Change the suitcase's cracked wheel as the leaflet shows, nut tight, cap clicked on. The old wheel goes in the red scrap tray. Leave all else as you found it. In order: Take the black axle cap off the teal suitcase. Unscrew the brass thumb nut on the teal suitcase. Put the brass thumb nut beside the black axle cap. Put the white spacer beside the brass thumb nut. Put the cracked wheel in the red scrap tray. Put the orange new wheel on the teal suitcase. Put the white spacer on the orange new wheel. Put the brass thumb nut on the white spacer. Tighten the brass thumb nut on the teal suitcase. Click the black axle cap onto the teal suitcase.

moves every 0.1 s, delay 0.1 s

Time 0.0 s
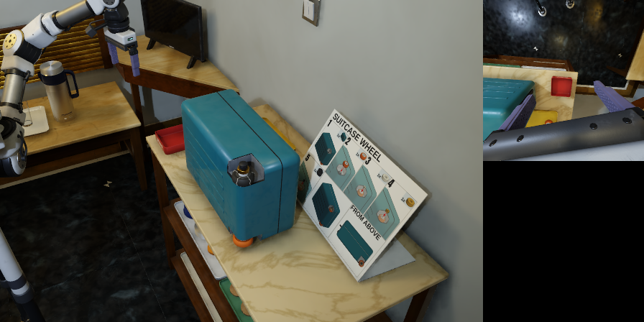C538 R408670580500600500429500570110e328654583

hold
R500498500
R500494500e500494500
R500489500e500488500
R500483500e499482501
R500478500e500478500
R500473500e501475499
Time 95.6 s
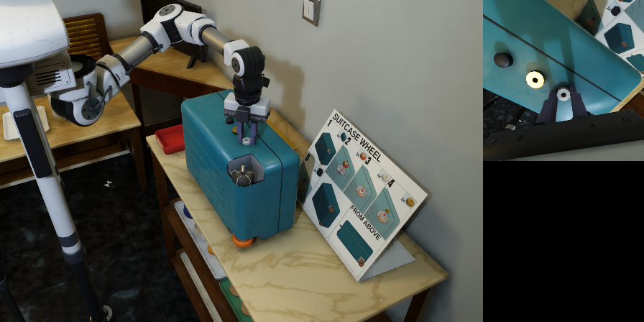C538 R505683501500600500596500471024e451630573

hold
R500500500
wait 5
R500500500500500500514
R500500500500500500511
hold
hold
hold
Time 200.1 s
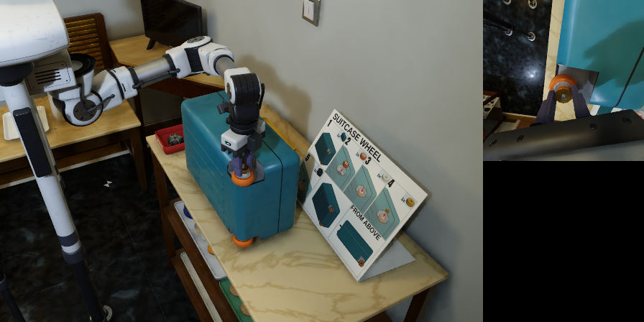C538 R503685472499600501571499570028e471645554

hold
R500500500500500500516
hold
hold
hold
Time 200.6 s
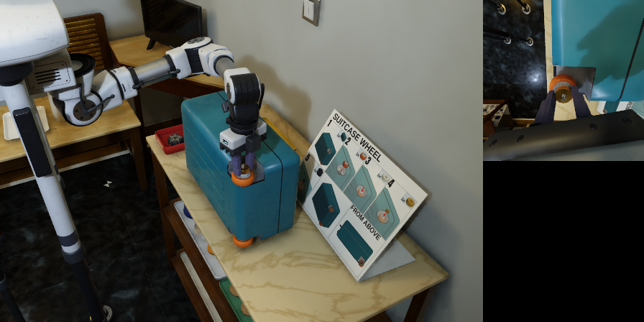C538 R503685472500600501573499568043e471645554

hold
hold
R500500500500493500500
R500500500500470500500
R500500500500448500500
R500500500500437500500
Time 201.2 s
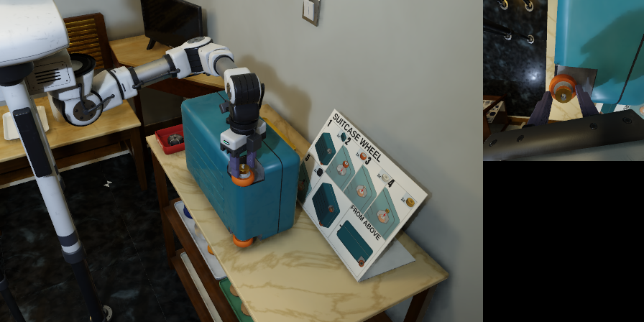C538 R503685472499600501545499590044e470643554

R499500500500435500500
R500500500500435500500
R500500500500435500500
R500499500499435500500
R500500500499435500500
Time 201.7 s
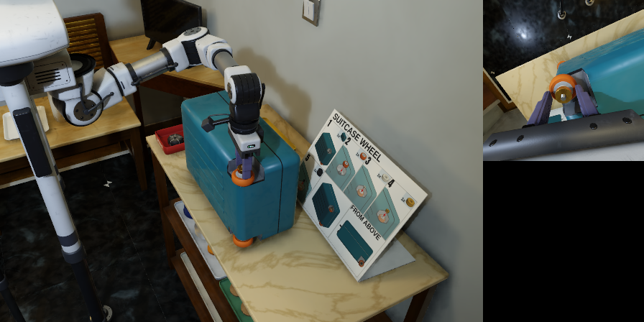C538 R503685472499600500448499586044e468636555

R500500500500435500500
R501500499500435500500
R500500499500434500500
R500500500499434500500
R500500501499435500500
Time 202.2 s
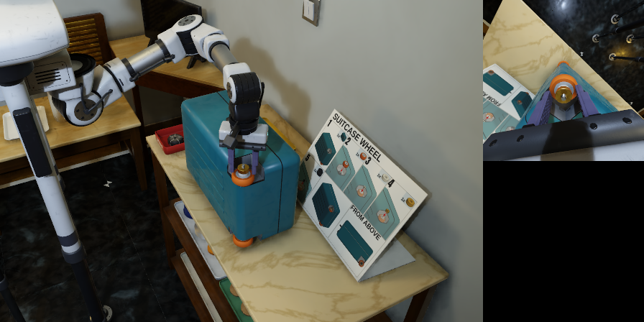C538 R503685472500600499400500490044e465627555

R501499501500443500500
R500499500500465500500
R500500499500486500500
hold
hold
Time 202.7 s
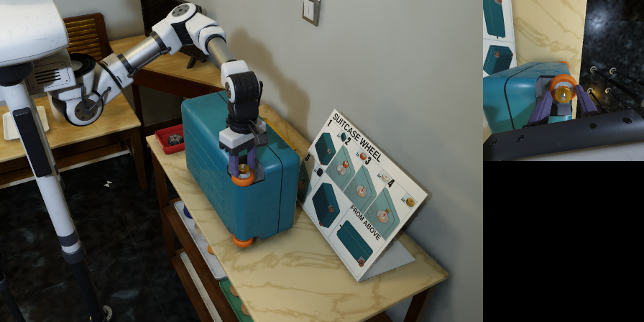C538 R503685472501600499427499432044e463622554

hold
R500499500500501500495
hold
hold
hold
R500500500500500500495
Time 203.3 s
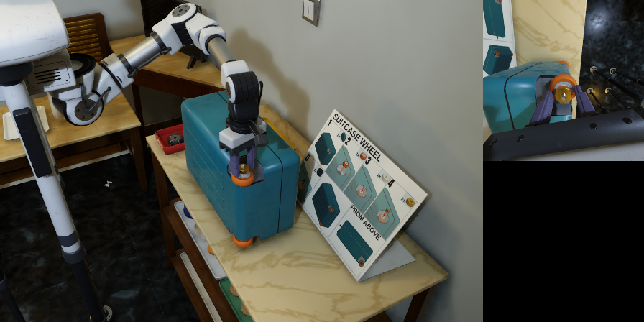C538 R503684472501600499426499432039e463622554

hold
R500500500500500500495
hold
R500500500500500500495
hold
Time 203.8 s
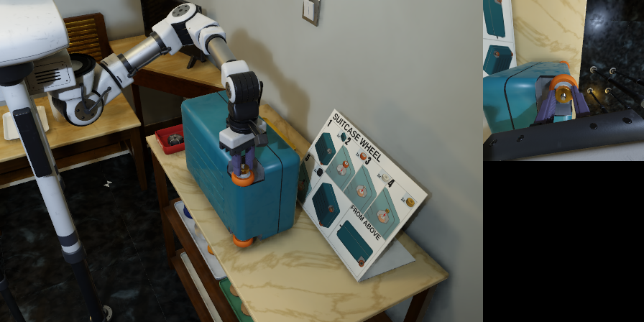C538 R503684472501600499426499432029e463622554

R500500500500500500495
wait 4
R500500500500505500500
R500500500500520500500
R500500500500534500500
R500500500500542500500
R500500500500543500500
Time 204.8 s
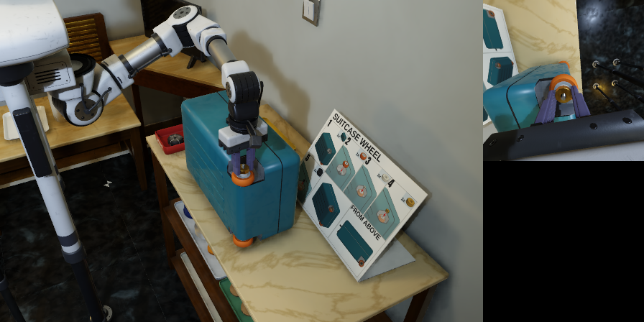C538 R503684472500600498409499458028e465626555

R500500500500543500500
R500500500500543500500
R500500500500543500500
R500500500500543500500
R500500500500544500500
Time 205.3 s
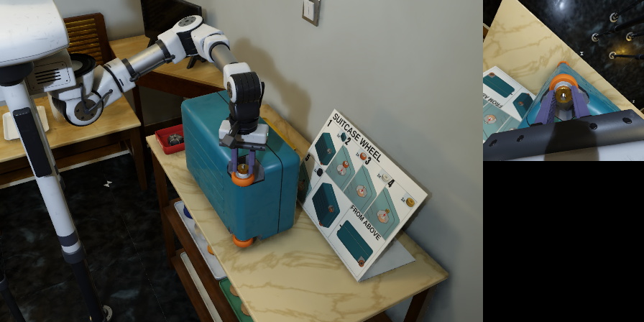C538 R503685472499600499405499531028e467633555

R500500500500544500500
R500500500500543500500
R500500500500543500500
R500500500500543500500
R500500500500543500500
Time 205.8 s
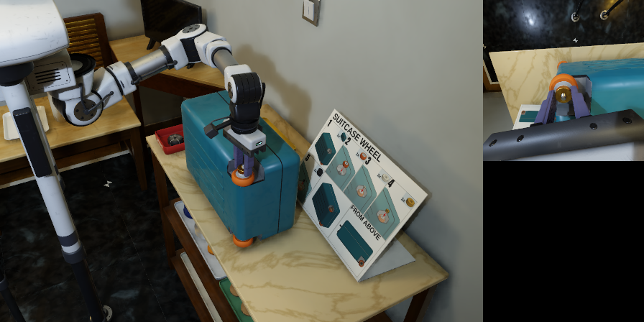C538 R503685472498600500451499587028e469638555

R500500500500543500500
R500500500500544500500
R500500500500544500500
R500500500500543500500
R500500500500543500500
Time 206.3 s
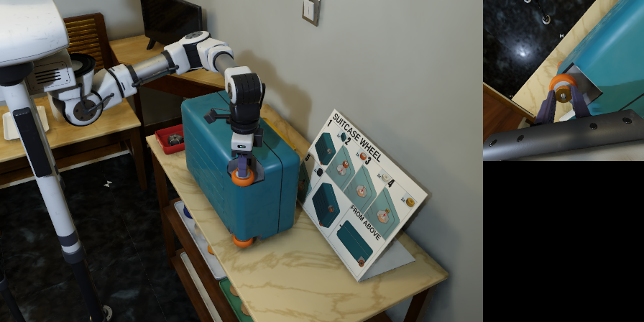C538 R503685472499600501531499595028e470642554

R500500500500543500500
R500500500500539500500
R500500500500524500500
hold
hold
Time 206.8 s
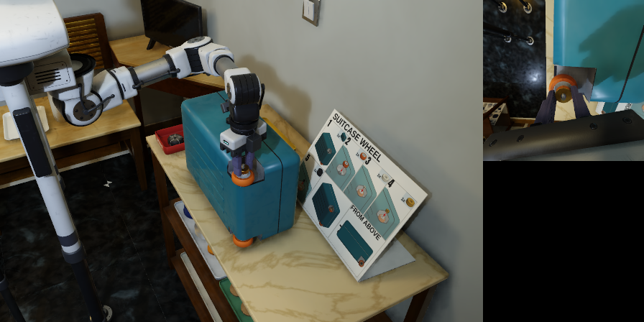C538 R503685472499600501573499568028e471645554

R500500500500500500516
hold
hold
hold
hold
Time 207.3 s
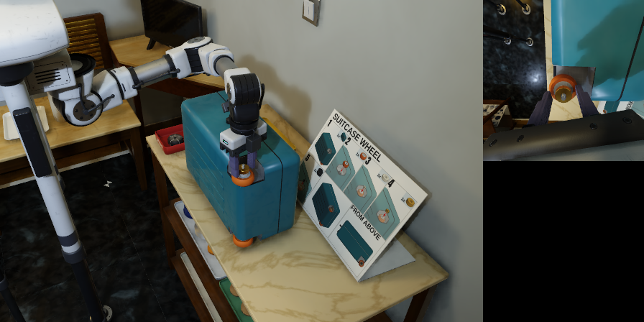C538 R503685472499600501574499568044e471645554

hold
R500500500500493500500
R500500500500470500500
R500500500500448500500
R500500500500437500500
R499500500500435500500
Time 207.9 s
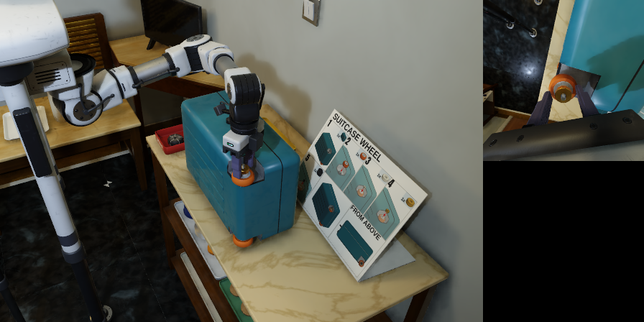C538 R503685472499600501535499594044e470641554

R500500500500435500500
R500500500500435500500
R500499500499435500500
R500500500499435500500
R500500500500435500500
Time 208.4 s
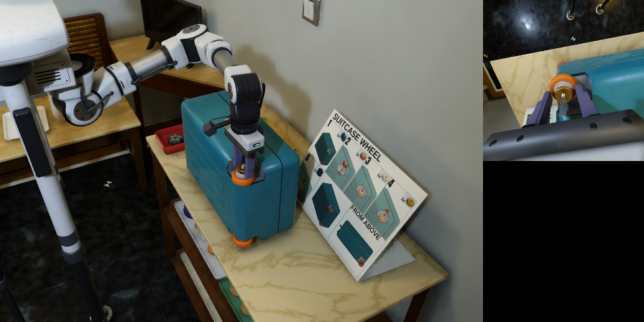C538 R503685472499600499431500572044e468634555

R500500500500435500500
R500500499500435500500
R500500500499434500500
R500500500499434500500
R501499501500442500500
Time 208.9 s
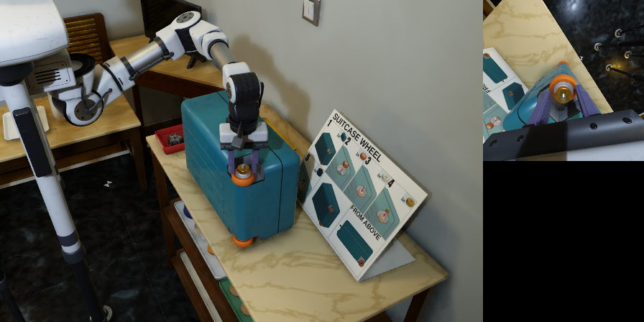C538 R503685472500600498405499468044e464625555

R500499500500465501500
R501500499500487500500
R500501500
R500500500
hold
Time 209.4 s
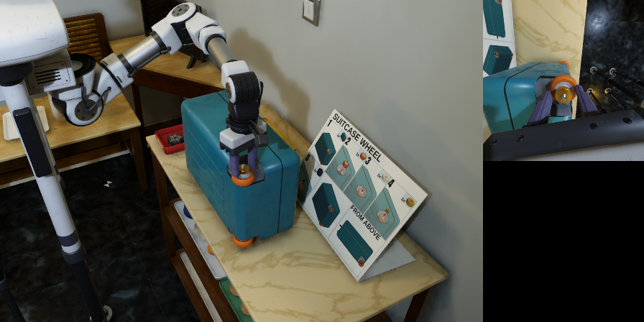C538 R503685472501600498426499432044e463622554

hold
hold
R500500500500500500495
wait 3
R500500500500500500495
hold
R500500500500500500495
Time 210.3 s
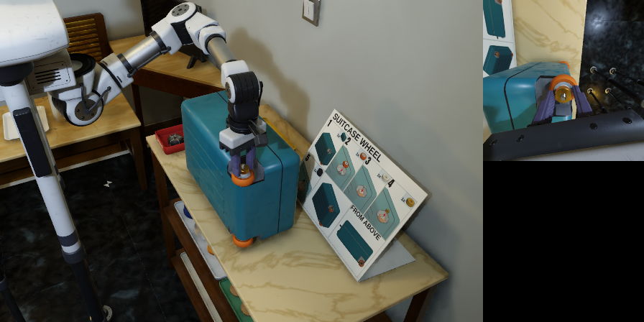C538 R503685472501600498426499432034e463622554

hold
R500500500500500500495
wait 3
R500500500500500500505
hold
hold
R500500500500505500500
R500500500500520500500
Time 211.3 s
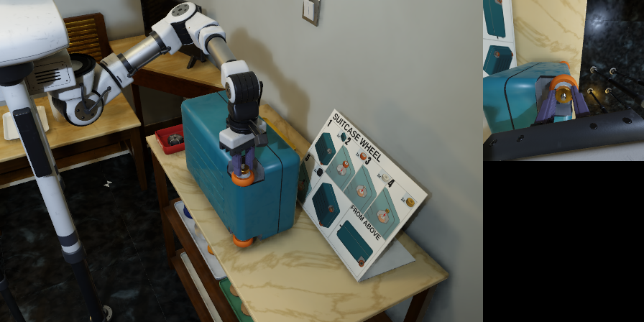C538 R503685472501600498426500432028e463622554

R500500500500534500500
R500500500500542500500
R500500500500543500500
R500500500500543500500
R500500500500543500500
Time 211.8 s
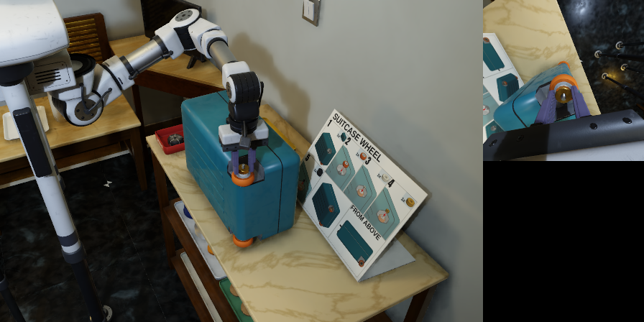C538 R503685472500600498400500494028e465628555

R500500500500544500500
R500500500500544500500
R500500500500544500500
R500500500500544500500
R499501500500537500505
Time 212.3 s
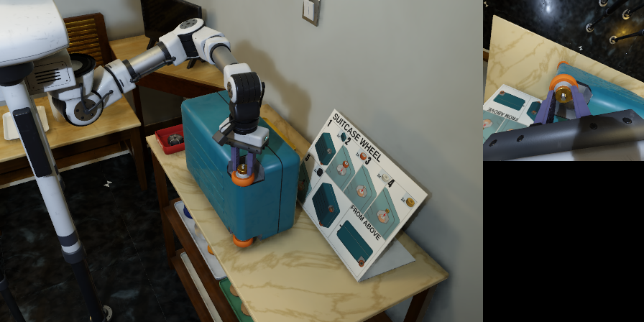C538 R503685472499600499418500557030e468634555

R500501500500526500500
R500501500500517500500
R500500500500515500500
R500500500500518500500
R500500500500499500500
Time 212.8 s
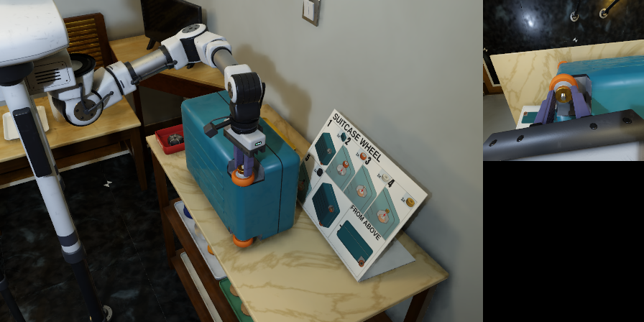C538 R503685472499600499446500584029e468637555

R500500500500492500500
hold
hold
hold
R500500500500500500515
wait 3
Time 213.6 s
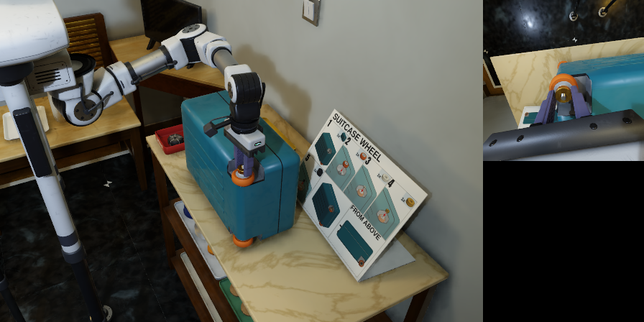C538 R503685472499600499444500583029e468636555

hold
hold
hold
R500500500500494500500
R500500500500477500500
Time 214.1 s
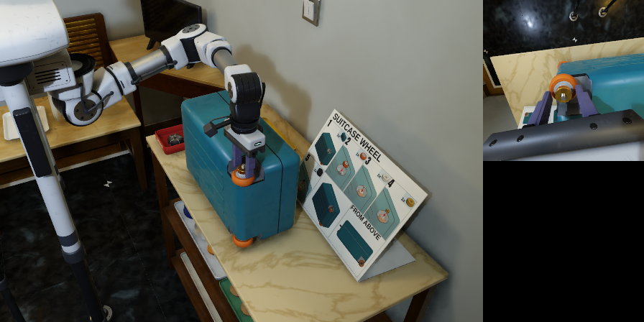C538 R503685472499600499442500581044e468636555

R500500500500460500500
R500500500500451500500
R500500500500455500500
R500500500500472500500
hold
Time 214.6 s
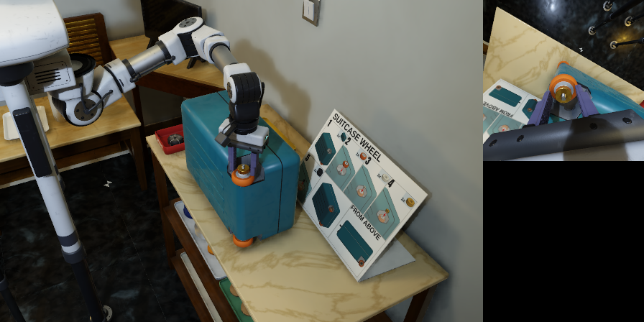C538 R503685472499600499404500528044e466631555

hold
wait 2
R500500499500500500460
R500500499500500500460
R500500500500500500460
hold
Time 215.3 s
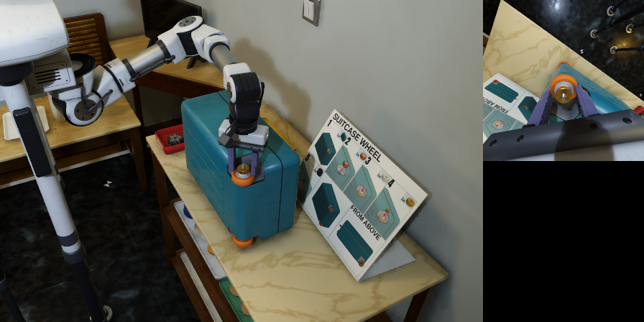C538 R503685472499600499404500527044e467631555

hold
R500500500500500500470
hold
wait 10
R501500500500502500500
R501500500500506500500
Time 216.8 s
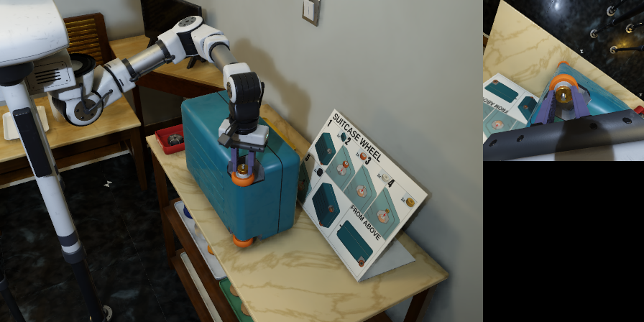C538 R503685472499600499404500528028e466631555

R500500500500509500500
R500500500500512500500
R500500500500513500500
R500500500500512500500
R500500500500509500500
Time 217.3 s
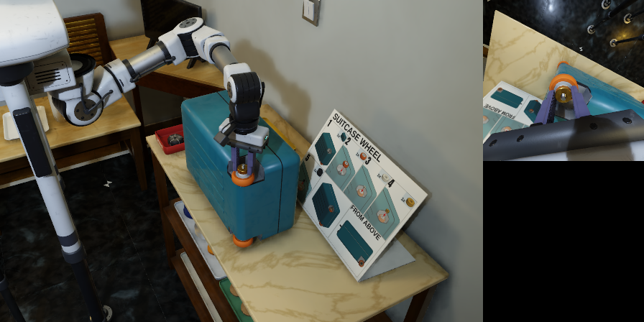C538 R503685472499600499409500542028e467632555

R500500500500507500500
R500500499500506500500
R500500499500505500500
R500500500500505500500
R500500500500505500500
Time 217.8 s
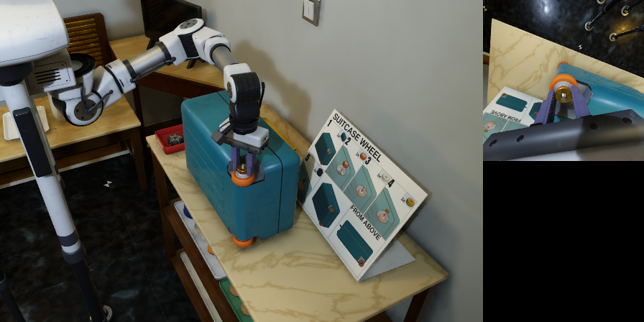C538 R503685472499600499413500549029e467633555

R500500500500505500500
R500500500500500500500
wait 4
R500500500500499500515
hold
hold
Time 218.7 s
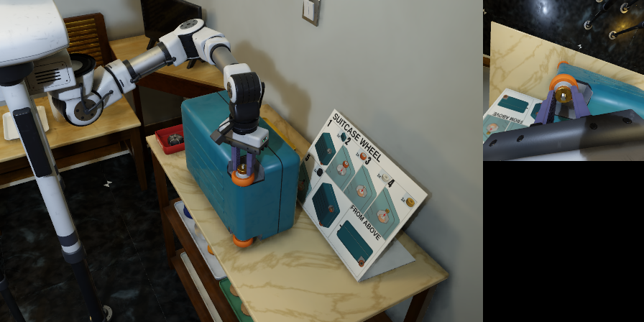C538 R503685472499600499414500551029e467633555

hold
hold
hold
hold
R500498500
R500495500
